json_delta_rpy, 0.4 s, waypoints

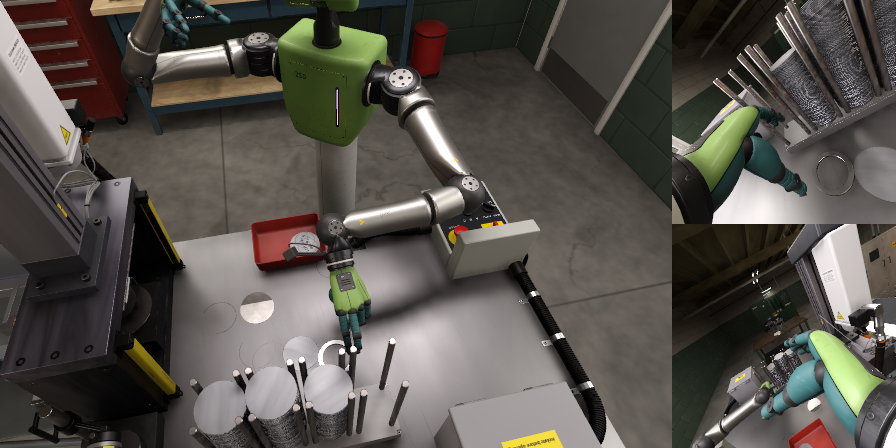R 371 -115 1489, 16 93 -34, 97 -9 20, 96, tips 15 -12 123, 21 106 124, 4 106 125, -13 107 122, -28 104 102. L 656 348 1034, 27 22 -94, -70 -63 -35, 96, tips 15 13 123, 24 -105 124, 6 -107 126, -10 -40 66, -22 -39 60. Camera 1030 515 1899, -57 -28 -77, -44 90 -1

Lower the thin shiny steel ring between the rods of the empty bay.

{"right": {"position": {"x": 0.2, "y": 0.0, "z": 0.0}}, "left": {"position": {"x": 15.7, "y": -10.9, "z": -112.4}, "rotation": {"roll": -13.1, "pitch": 15.0, "yaw": -3.1}, "thumb": {"thumb_x": 0.3, "thumb_y": 0.2, "thumb_z": 0.4}, "index": {"index_x": 0.1, "index_y": 0.4, "index_z": 0.3}, "middle": {"middle_x": -0.1, "middle_y": -0.2, "middle_z": 0.0}, "ring": {"ring_x": -0.1, "ring_y": -0.2, "ring_z": -0.4}, "little": {"little_x": 0.3, "little_y": -0.1, "little_z": -0.5}}}
